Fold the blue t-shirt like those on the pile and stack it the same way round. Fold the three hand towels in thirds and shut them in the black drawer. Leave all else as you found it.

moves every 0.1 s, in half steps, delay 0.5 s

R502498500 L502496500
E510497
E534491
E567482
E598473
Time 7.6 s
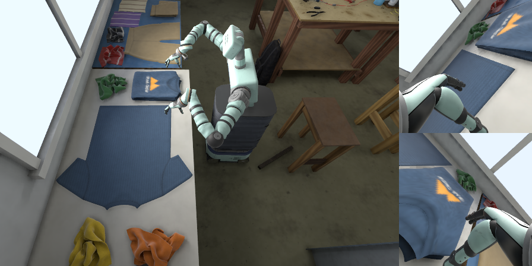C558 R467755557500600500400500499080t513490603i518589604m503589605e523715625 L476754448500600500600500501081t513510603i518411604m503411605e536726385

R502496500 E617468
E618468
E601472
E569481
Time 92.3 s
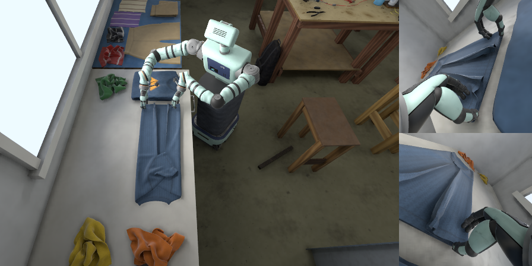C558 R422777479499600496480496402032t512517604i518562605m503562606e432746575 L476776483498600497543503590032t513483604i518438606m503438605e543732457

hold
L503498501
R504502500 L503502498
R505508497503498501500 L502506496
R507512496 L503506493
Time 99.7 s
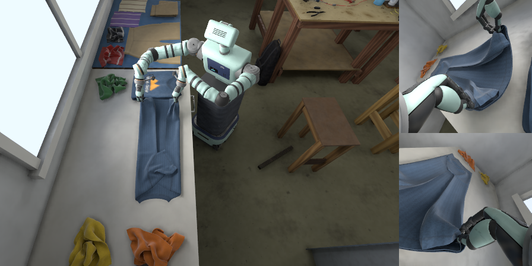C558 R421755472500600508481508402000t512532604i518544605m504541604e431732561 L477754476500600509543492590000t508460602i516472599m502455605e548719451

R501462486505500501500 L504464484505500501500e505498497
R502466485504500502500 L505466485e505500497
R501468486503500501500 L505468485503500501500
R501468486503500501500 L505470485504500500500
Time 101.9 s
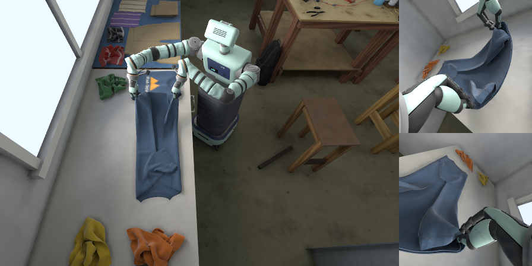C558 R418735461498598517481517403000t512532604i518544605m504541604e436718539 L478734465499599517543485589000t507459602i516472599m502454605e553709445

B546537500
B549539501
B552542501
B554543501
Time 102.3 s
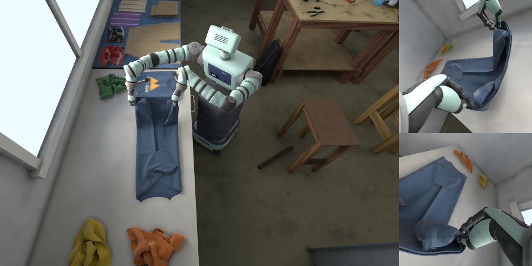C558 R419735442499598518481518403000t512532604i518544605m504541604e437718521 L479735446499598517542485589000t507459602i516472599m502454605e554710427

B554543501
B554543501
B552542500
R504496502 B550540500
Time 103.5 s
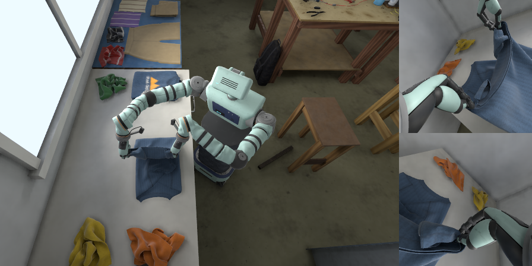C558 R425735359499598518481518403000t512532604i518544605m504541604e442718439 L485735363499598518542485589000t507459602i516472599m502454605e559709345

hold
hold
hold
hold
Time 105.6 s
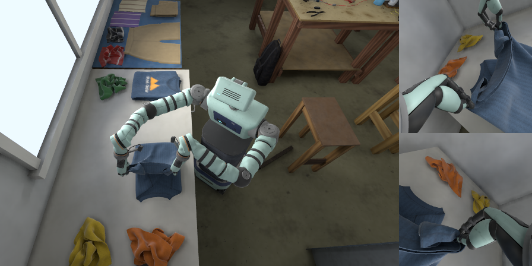C558 R426740342499598520482520404000t512532604i518544605m504541604e445719422 L486740346498598521542481589000t507459602i516472599m502454606e562715330

R512528481503504501500 L504530484507500500500e504542500
R511530484504504502500 L504530484507500500500
R510532485 L504530484507500500500
R512530486501504502500 L504530484507500500500
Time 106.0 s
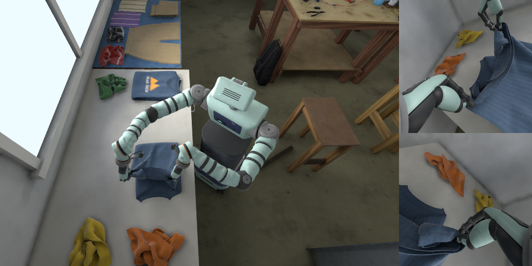C558 R427746338499597522481522404000t512532604i518544605m504541604e447721418 L486746342499596527543476587000t509456601i516471600m502454606e565721328

R513530487504504502500 L505530485505500501500
R515530486504504502500 L506530487507500503500
R513528487 L506530487508500502500
R513526490503502501500 L504528488507500500500
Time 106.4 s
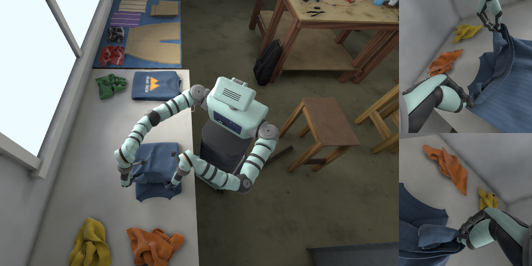C558 R429755333498597526478525406000t512532604i518544605m504541604e451724412 L486754337498594533543471586000t509456601i516471600m502453606e567731327

R512524493504504502500 L503528489504500500500
R512522493 L504528491505500501500
R513522495501502502500 L505524492505500501500
R513520495503502501500 L506522494
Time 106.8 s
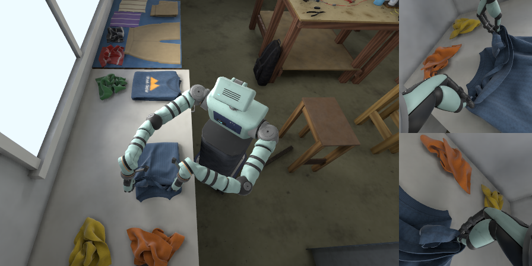C558 R431762330498596528475527407000t512532604i518544605m504541604e454727409 L487762334497592538543467584000t509456601i516471600m502453606e570737327

R508510498 L505512497503500501500
hold
Li498511493
hold
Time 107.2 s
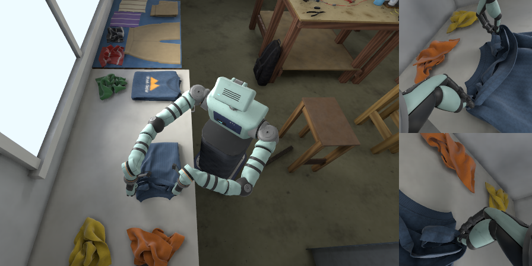C558 R432768327498595530473528408000t512532604i518544605m504541604e456729407 L487768331497591542543463582000t509456601i516471600m502453606e571740327

hold
hold
hold
R505496504
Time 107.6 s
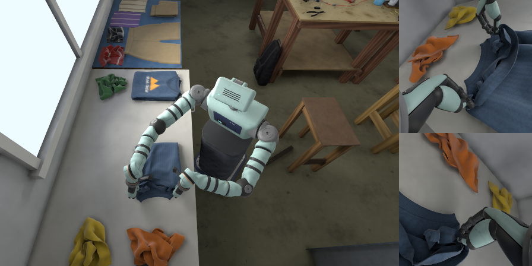C558 R434771326498595531472529408000t512532604i518544605m504541604e458730405 L488771330497590544543461581000t509456601i516471600m502453606e572743327

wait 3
L503498501
R503500501497502499500 L502500496
R502506496496504500500 L502502492
R504508495494504501500 L504504491
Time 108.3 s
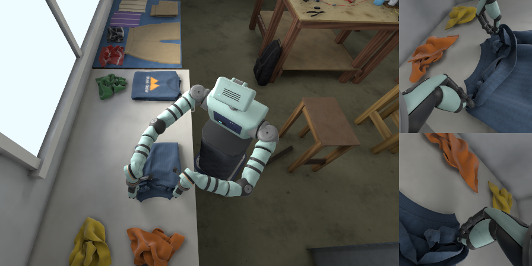C558 R434771326498595531472529408000t512532604i518544605m504541604e458730405 L488771330497590544543461581000t509456601i516470600m502453606e572743327

R504506495494504501500 L505504490
R504506495494504501500 L504504491
R504506495493502500500 L505504492500498500500
L504502495
R504498502
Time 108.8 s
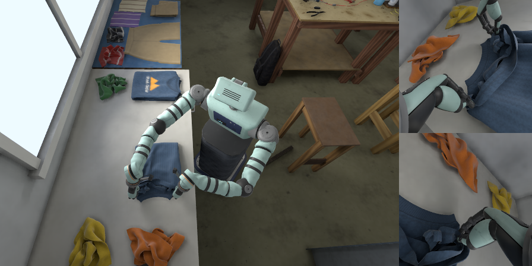C558 R434772325498596529471527408000t512532604i518544605m504541604e458730405 L488772329497590544543461581000t509456601i516470600m502453606e572743327

hold
hold
hold
hold
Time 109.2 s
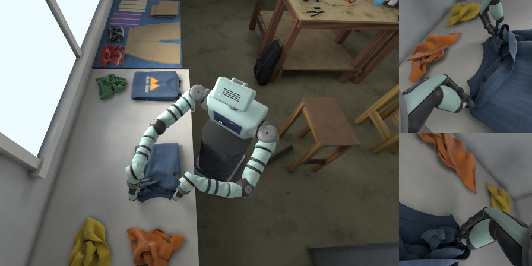C558 R434774323499597525469523408000t512533604i518544605m504541604e458732406 L488774327497590544543461582000t509456601i516471600m502453606e573744327

Rt505529484i498481489m500492495 Lt507480488i499508495m503513493
Rt502514494i499494496m500502499 Lt505496497i501492502m502503496
Rt501495500i500509500m499513501 Lt503517503i502479505m500493498
Rt500487501i500514501m499515501 Lt502524504i501474505m498490499
Rt500484501i500514500m498515501 Lt503528505i501479505m499491499
Rt500490501i500508500m499508500 Li501484502
Ri500502500m499503500 Lt501507501i500494500m500498500
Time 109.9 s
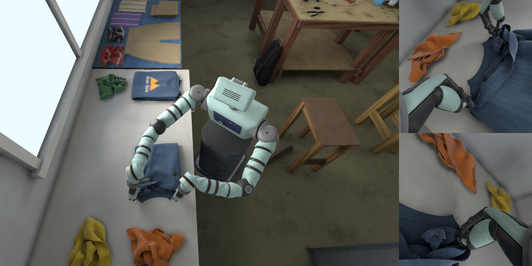C558 R434774323499597525469523408000t513533604i518544605m505541604e458732406 L488774327497590544543461582000t510456601i516470600m504453607e573744327

Rt500499500 Lt500499500i500496500
Rt500501500 Lt500498500m500501500
Rt500501500
hold
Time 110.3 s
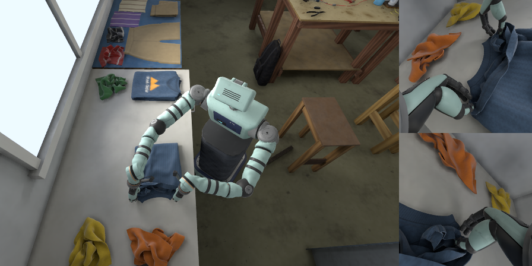C558 R434775323499597525469523408020t513523604i518556605m504556605e458732406 L488774327497590544543461582017t512474604i518448605m504443605e573744327

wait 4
R504490495493500500500t500494500i500506500m500505500 L502490496490500499500t500505500i500494500m500495500
R506486487486500499500t500489500i500511500m500511500 L503484489480502498500t500511500i500489500m500489500
R506482487481500500500t500489500i500511500 L504480488477502497500t500511500i500489500m500489500
R508478490481500500500 L504478491476500498500
R506474494484500500500m500503500 L501476495478500499500
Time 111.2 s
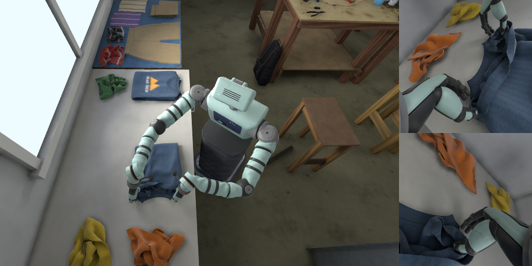C558 R434774323499597525469523408026t513520605i518559605m503559605e458732406 L488774327497590544543461582026t513480605i518441605m503441605e573744327

R506472499488500500500 L499472498483500499500
R507472500493500500500 L500470500486500499500
R507470500493500500500 L501468502486500499500
R508466502493500500500 L501468502486500499500e489490504
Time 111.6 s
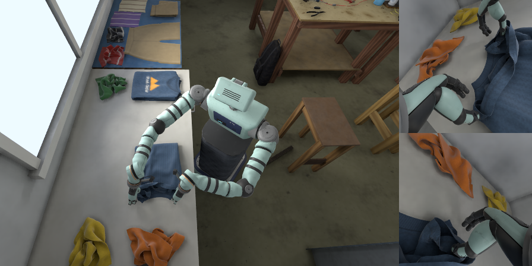C558 R435773321499599516469515406044t513511605i518568605m503568605e456733407 L489772324498594534543470585044t513489605i518432605m503432605e573742326

R509466504493500500500 L501466502487500498500
R508468505495500499500 L501468502487500498500
R507472503495500499500 L501472502490500499500
R505480501 L501482502
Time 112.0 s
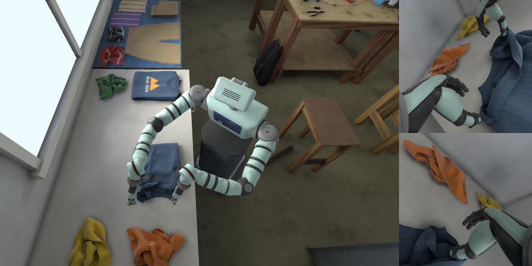C558 R436767319499600506469506405050t513508605i518571605m503571605e453733411 L488766323499598519543484589050t513492605i518429605m503429605e571737326

L501492502498500501500
R504496502
hold
R503496505t500503500i500497500m500497500
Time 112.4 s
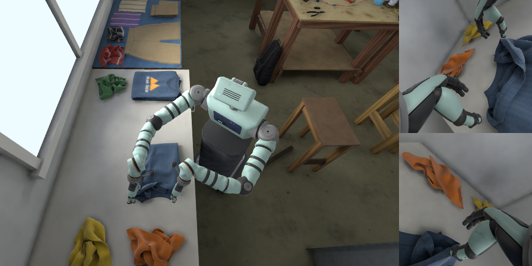C558 R437761319499600502469501405050t513508605i518571605m503571605e452732412 L488760323500600510542491590050t513492605i518429605m503429605e570734326

R503496517500498500500t500505500i500495500m500495500
R501498529t500505500i500495500m500495500
R503498536498496501500t500505500i500495500m500495500
R503498536497496499500t500508499i500495499m500497499
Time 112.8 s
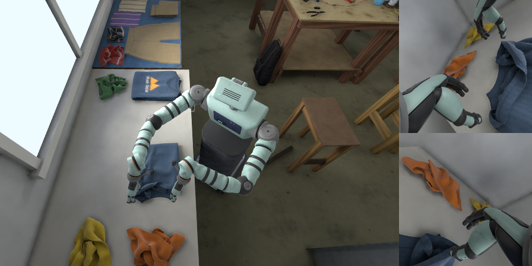C558 R437759319500600500469500405050t513508605i518571605m503571605e452731413 L488758323499600507543494590050t513492605i518429605m503429605e569733326

R504500537497496499500t500501500i500498500m500498500e481504535
R506500538t500506499i500495499m500497499e481504535
R511498538500496500500t500498500i500501500m500500501
R511502538499496498500m500501500
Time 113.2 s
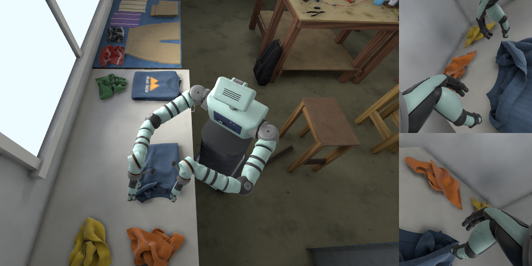C558 R437759322499600500470500405042t513512605i518566605m503567605e449732416 L488758323499600508543493590050t513492605i518429605m503429605e569733326

R511500538499496498500
R514500538500496500500
R516502542500496500500
R518504545
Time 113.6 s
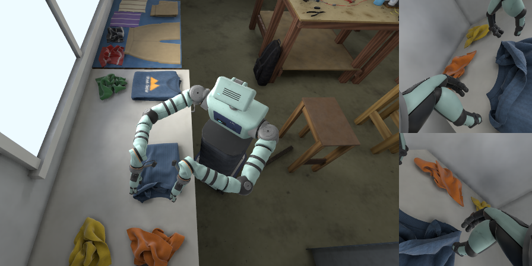C558 R438759330499600498472498404033t513517604i518562605m503563605e444733425 L488758323499600508543493590050t513492605i518429605m503429605e569733327

R521508546
R523512547
R524514544
R525516538
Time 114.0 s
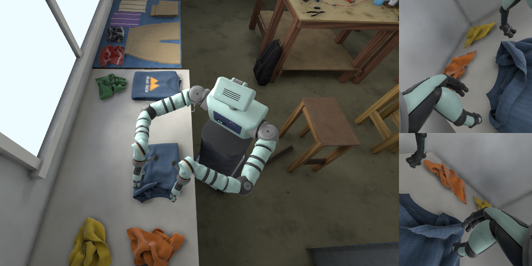C558 R440760338499600497475497403035t513515604i518563605m503564605e441735433 L488758323499600508543493590050t513492605i518429605m503429605e569733326

R524518528
R524524516
R524536504
R521542497
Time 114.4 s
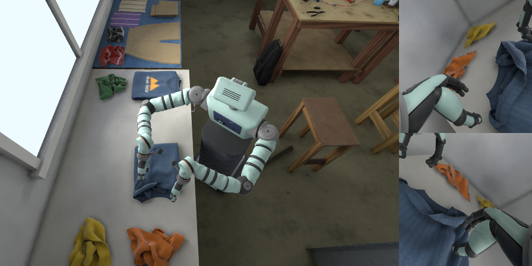C558 R445763349499600496476496403036t513515604i518563605m503564605e438736446 L488758323499600508543493590050t513492605i518429605m503429605e569733326

R516530488
R512512477
R509502464
R509498453
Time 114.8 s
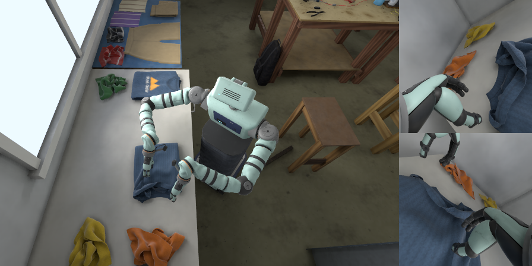C558 R450769354499600497476497403036t513515604i518563605m503564605e438739449 L488758323499600507543493590050t513492605i518429605m503429605e569733326

R509498448
R509498448
R507500449
R504500453
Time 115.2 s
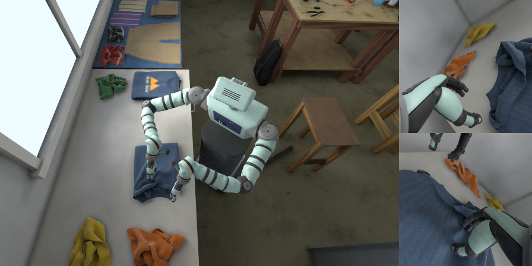C558 R452775351500600497476497403036t513515604i518563605m503564605e439742446 L488758323499600507543493590050t513492605i518429605m503429605e569733326

R503500454
R503500454
R501500455
R499498456
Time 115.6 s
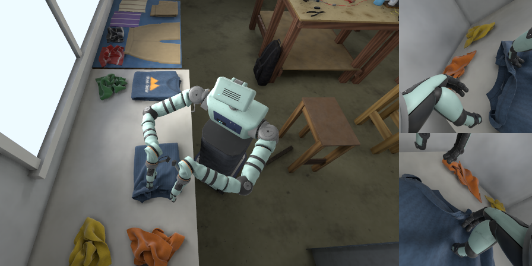C558 R453776340500600498476498403036t513515604i518563605m503564605e442744435 L488758323499600507543493590050t513492605i518429605m503429605e569733326

R496494454
R491492454
R487492463
R486490476
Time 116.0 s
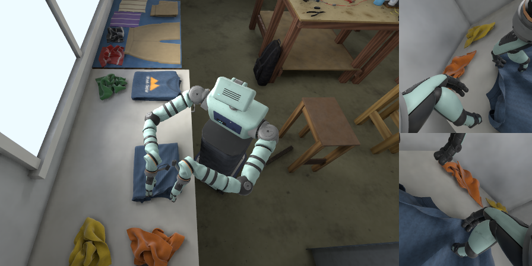C558 R454777328500600498476498403036t513515604i518563605m503564605e448744423 L488758323499600507543494590050t513492605i518429605m503429605e569733326

R484486489498502501500
R483480499500504500500
R483474503
R482466501503502501500
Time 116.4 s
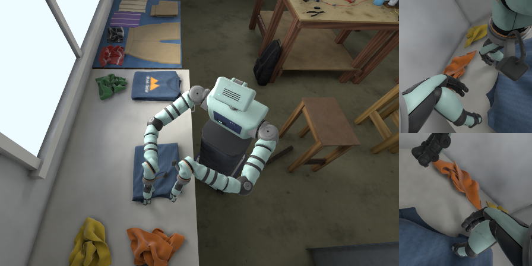C558 R452776318500600498476498403036t513515604i518563605m503564605e453742414 L488758323499600507543493590050t513492605i518429605m503429605e569733326

R483462499503502501500
R486460499503502501500
R484456500
R485458502502502499500
